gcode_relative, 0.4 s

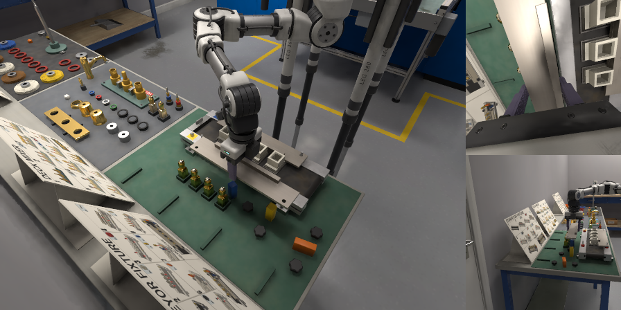R 721 40 142, 1 0 -100, -100 2 -1, 59. Base. Camera 1120 323 715, -54 -42 -73, -61 79 0

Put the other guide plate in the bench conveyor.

G91 G1 X-62.8 Y-45.7 Z-7.3 A0.0 B0.0 C0.0 S49.3
